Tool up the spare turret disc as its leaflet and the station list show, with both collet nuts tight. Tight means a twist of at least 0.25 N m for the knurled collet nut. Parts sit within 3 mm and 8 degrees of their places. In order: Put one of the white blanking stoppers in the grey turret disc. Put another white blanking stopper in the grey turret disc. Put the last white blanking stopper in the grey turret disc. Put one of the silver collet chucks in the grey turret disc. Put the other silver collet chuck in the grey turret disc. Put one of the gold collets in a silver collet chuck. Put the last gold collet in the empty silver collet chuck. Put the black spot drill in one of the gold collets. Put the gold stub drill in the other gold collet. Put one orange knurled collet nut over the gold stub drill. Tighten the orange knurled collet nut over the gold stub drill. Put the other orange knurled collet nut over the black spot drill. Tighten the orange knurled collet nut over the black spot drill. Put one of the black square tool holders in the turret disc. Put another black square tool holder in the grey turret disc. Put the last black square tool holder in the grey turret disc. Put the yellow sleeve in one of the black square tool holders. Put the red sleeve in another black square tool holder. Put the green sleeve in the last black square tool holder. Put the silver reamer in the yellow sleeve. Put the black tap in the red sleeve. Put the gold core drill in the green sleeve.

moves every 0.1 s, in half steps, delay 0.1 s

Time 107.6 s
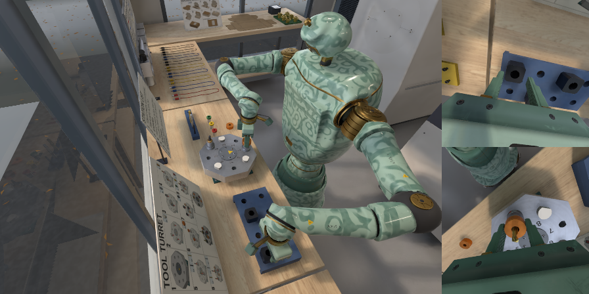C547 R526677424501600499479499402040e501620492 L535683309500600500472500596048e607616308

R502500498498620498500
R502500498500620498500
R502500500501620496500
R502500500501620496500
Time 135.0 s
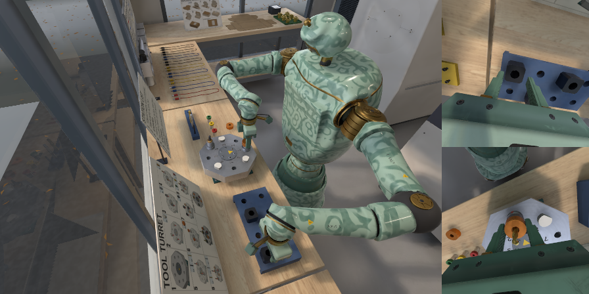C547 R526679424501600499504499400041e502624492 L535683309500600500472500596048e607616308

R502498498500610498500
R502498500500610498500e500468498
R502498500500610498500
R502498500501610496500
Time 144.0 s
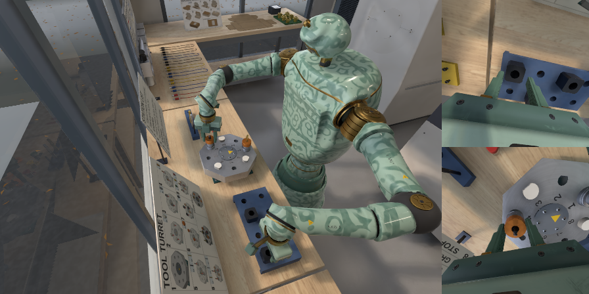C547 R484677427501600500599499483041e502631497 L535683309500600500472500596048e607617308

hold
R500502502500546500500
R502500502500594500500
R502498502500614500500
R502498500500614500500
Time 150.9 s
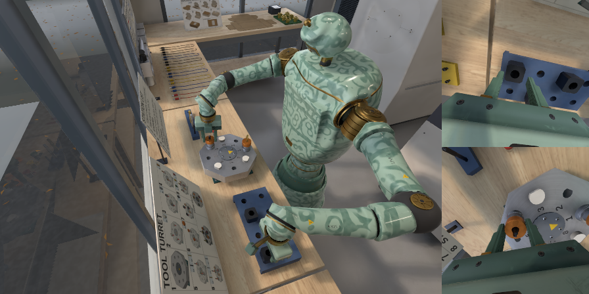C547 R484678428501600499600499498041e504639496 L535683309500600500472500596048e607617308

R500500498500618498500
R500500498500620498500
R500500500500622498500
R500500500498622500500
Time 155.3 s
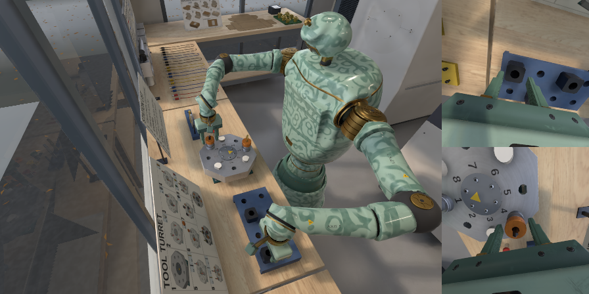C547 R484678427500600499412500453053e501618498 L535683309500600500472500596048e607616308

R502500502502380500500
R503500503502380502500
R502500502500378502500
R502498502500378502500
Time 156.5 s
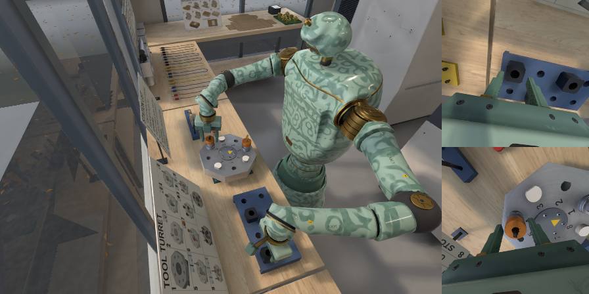C547 R484678428501600499600499501053e504638496 L535683309500600500472500596048e607616308

R500498500500488500500
hold
hold
R502500502500500500460
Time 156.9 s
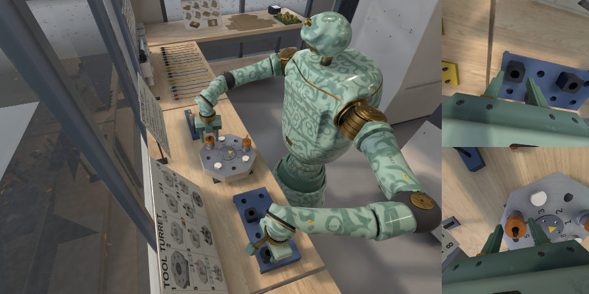C547 R484678428501600500599499513053e504639496 L535683309500600500472500596048e607616308

R502500502500500500460
R500500500500500500460
R500500500500500500490
R500500500500528500490
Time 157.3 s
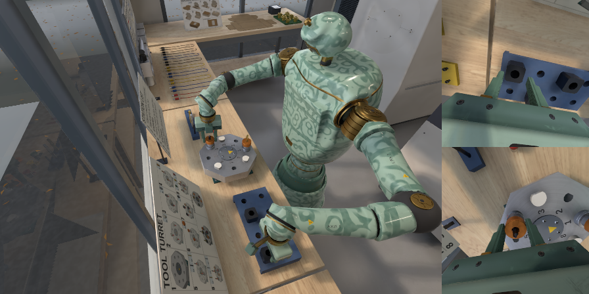C547 R484678428501600500599499513042e504639496 L535683309500600500472500596048e607616308

R500500498500574500490
R500500498500608500500
R500500498500620500500
R500500498500622500500
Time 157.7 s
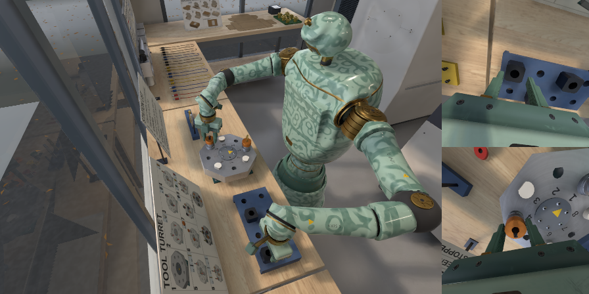C547 R484678428501600500590499457042e503635497 L535683309500600500472500596048e607616308

R500500498498622500500
R498500498498622500500
R498500500498622498500
R498500500498622498500
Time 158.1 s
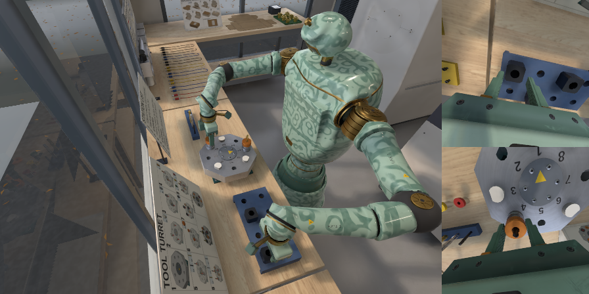C547 R484678427500600500523500403042e502628498 L536683309500600500472500596048e607616308

R498500500498622500500
R498500500500622500500
R498500502500622500500
R500500502500622500500
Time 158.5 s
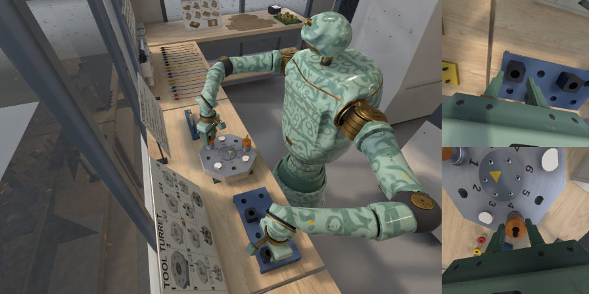C547 R484678427501600500438500422042e501622498 L535683309500600500472500596048e607616308

R500500502500622500500
R500500502500622500500
R502500502498622498500
R502500502498622498500
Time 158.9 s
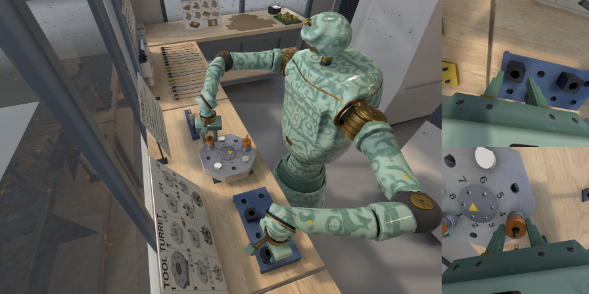C547 R484678427500600500400500499042e501615497 L535683309500600500472500596048e607616308

R502500502500622498500
R503500503500622498500
R503500503500622498500
R506500501498620498500
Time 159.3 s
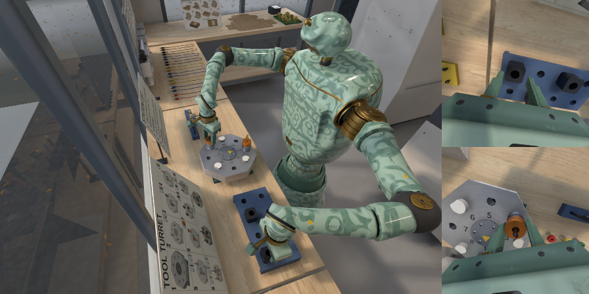C547 R484678427500600500437500578042e502608496 L535683309500600500472500596048e607616308

R506500501498620498500
R506500501498622498500
R506500499498622498500
R506500499498596498500
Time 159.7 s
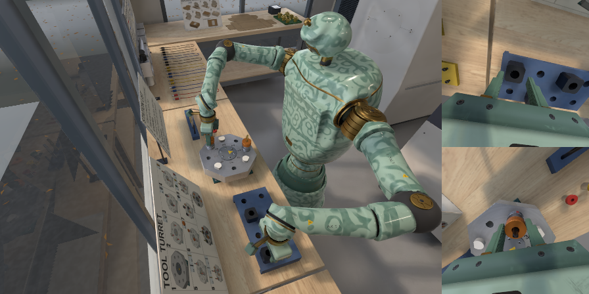C547 R483678428500600500521500598042e503601494 L535683309500600500472500596048e607616308

R504500499498548498500
hold
hold
R505498497500500500511
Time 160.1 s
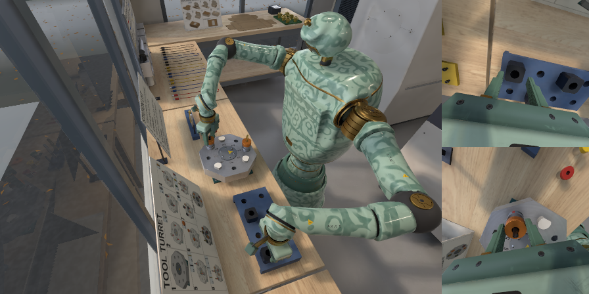C547 R483678428500600500551500586042e504598493 L535683309500600500472500596048e607616308

hold
R504498499498498500500
R502500500
R502500500500492500500
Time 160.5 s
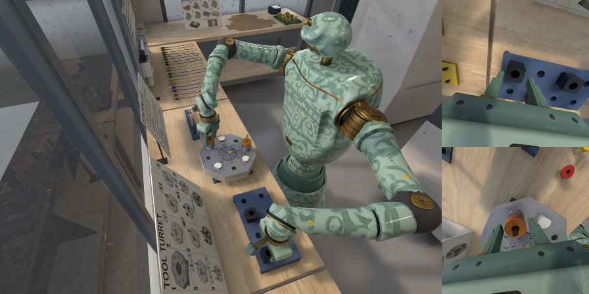C547 R484678427500600500551500586053e504598493 L535683309500600500472500596048e607616308

R500500500500450500500
R498498500500406500500e492526508
R498500502500384500500
R498500500500380502500
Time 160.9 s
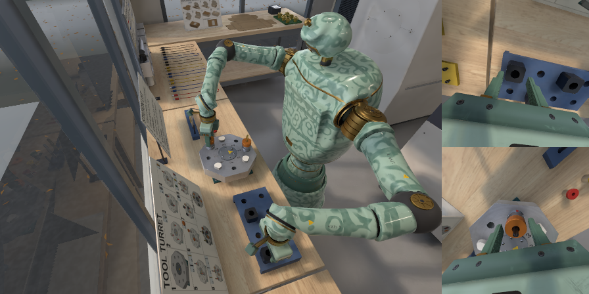C547 R484678427501600500507500600053e503601494 L535683309500600500472500596048e607616308

R500500498500378502500
R502498498500380502500
R502498498502380502500
R502500500502378500500
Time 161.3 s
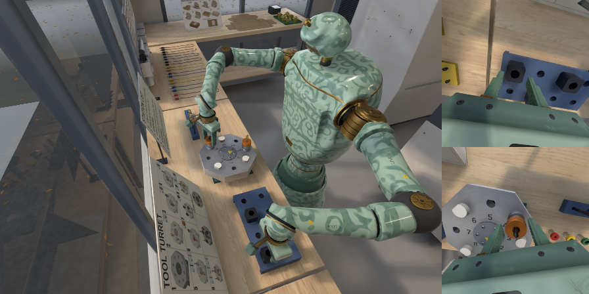C547 R484678427500600499427501568053e502609496 L535683309500600500472500596048e607617308

R502500500500380500500
R502500500500380502500
R504500501500380502500
R504500501500380502500
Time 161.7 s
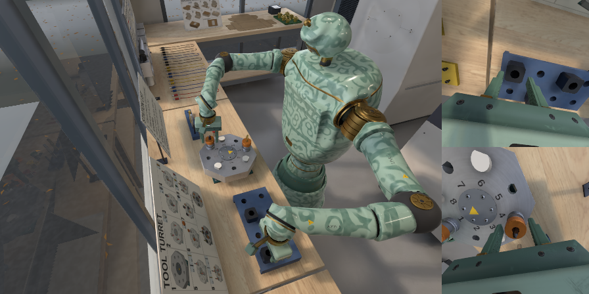C547 R484678427500600499401500485053e501616498 L535683309500600500472500596048e607617308

R504500501500380502500
R502500502502380502500
R502500502502380502500
R502500502500378500500
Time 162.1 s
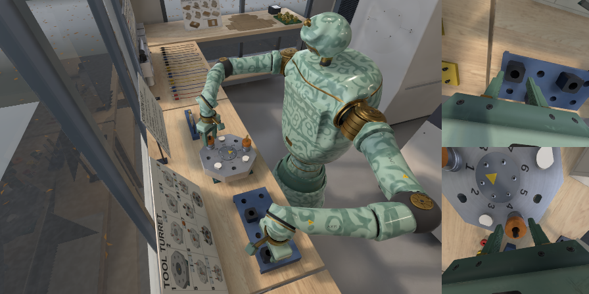C547 R484678427500600499450500413053e501623498 L535683309500600500472500596048e607617308

R502498502500378500500
R502498502500380502500
R502500502500380502500
R499500504502380502500
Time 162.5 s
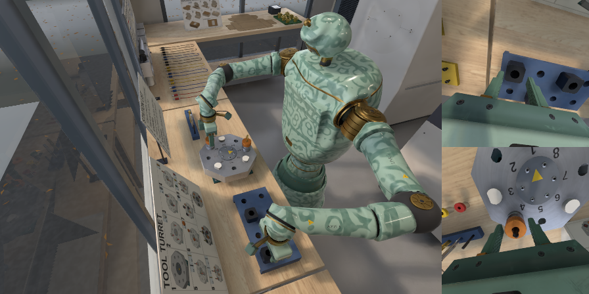C547 R485678428501600499536499407053e502630498 L535683309500600500472500596048e607617308

R499500504500380502500
R500500502500380502500
R498500502500380502500
R498500500502386500500
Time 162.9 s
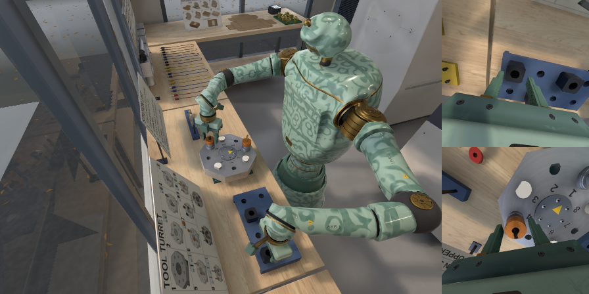C547 R484678428501600499595499470053e503636497 L535683309500600500472500596048e607617308

R500500500502428500500
R502498500500474500500
hold
hold
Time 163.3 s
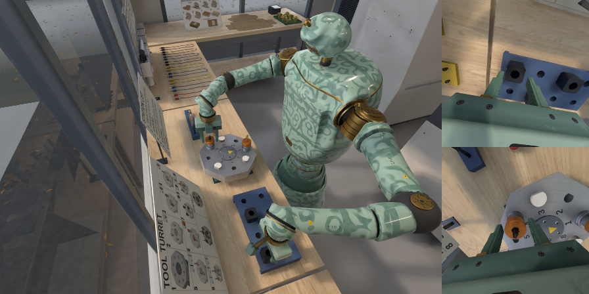C547 R484678428501600500599499513053e504640496 L535683309500600500472500596048e607617308

R500500500500500500460
R500500500500500500460
R500498500500500500460
R502498500500500500490
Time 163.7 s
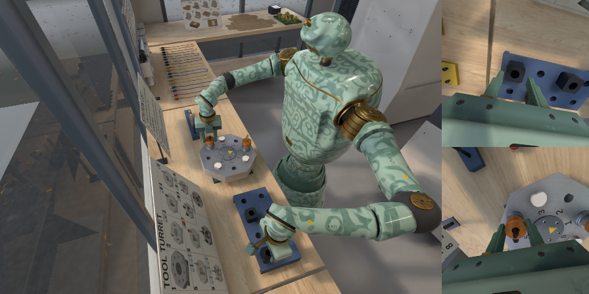C547 R484678428501600500599499513041e504640496 L535683309500600500472500596048e607617308

R502498500500508500490
R502498498500550500490
R501498496500596500500
R501498496500618500500
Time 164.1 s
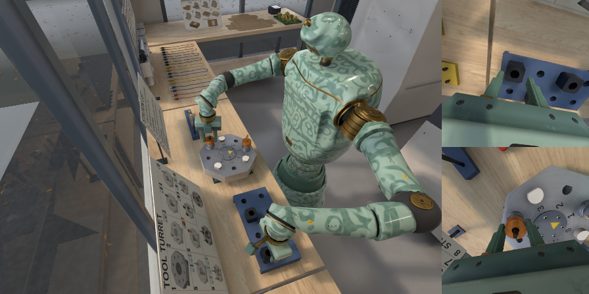C547 R484678428501600500599499488041e504639496 L535683309500600500472500596048e607617308

R500498498500620500500
R498498498498620500500
R498498498498622500500
R498498498498622500500
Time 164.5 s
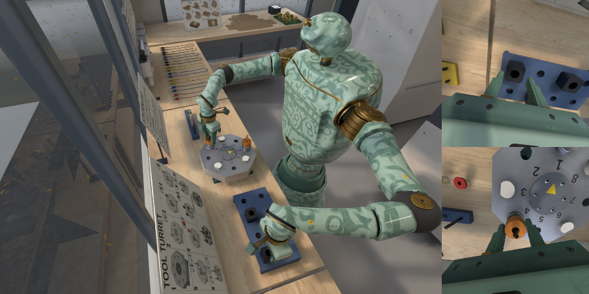C547 R484678428501600500554499416041e502632498 L535683309500600500472500596048e607617308

R498498500498622500500
R498498500498622500500
R498498500500622500500
R498498502500622500500
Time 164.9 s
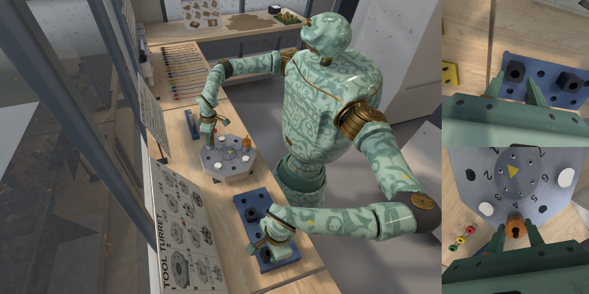C547 R484678427500600499467500406041e501625498 L535683309500600500472500596048e607617308

R498498502500620500500
R500498502500620498500
R500498502500622498500
R501498504500622498500
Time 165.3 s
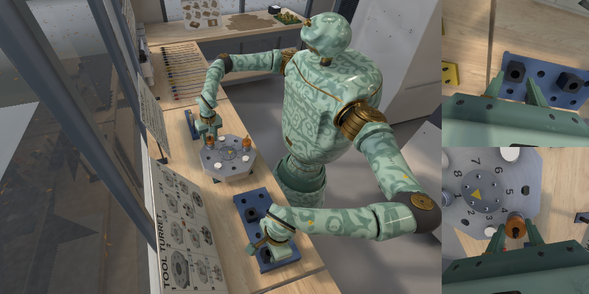C547 R484678427500600499406500466041e501618498 L535683309500600500472500596048e607617308

R501498504500622498500
R502498502500622498500
R503498503500620498500
R503500503500622498500
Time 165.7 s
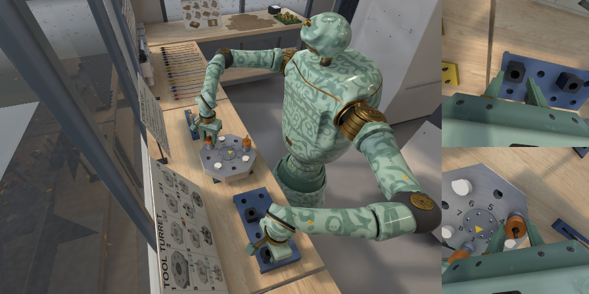C547 R484678427500600500415500553041e501611497 L535683309500600500472500596048e607617308

R505500503500622498500
R506500501500622498500
R506500501498620498500
R506500499498620498500
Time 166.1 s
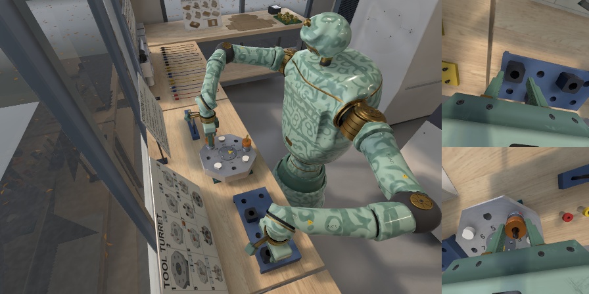C547 R483678428500600500488500599041e502604495 L535683309500600500472500596048e607617308

R506500499498612498500
R506498499498572498500
hold
R507498497500504500500
